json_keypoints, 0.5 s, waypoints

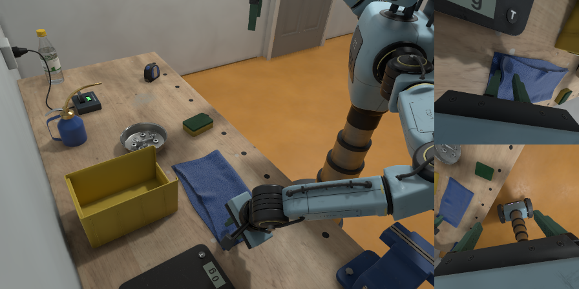R 419 48 1253, 0 0 -100, 0 -100 0, 110. L 363 546 909, 33 -29 -90, 65 -62 44, 26. Camera 330 1015 1582, 14 -75 -65, -97 -22 5
{"right": {"points": [418.9, 47.9, 1372.9, 418.9, 113.0, 1253.0, 418.9, -17.0, 1252.9]}, "left": {"points": [323.5, 581.3, 1016.9, 377.6, 532.1, 919.0, 347.6, 560.2, 899.0]}}

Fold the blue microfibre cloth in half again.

{"right": {"points": [418.6, 48.0, 1373.0, 418.6, 113.0, 1253.0, 418.6, -17.0, 1253.0]}, "left": {"points": [302.9, 599.1, 1063.5, 359.7, 547.0, 965.6, 315.2, 589.5, 939.9]}}
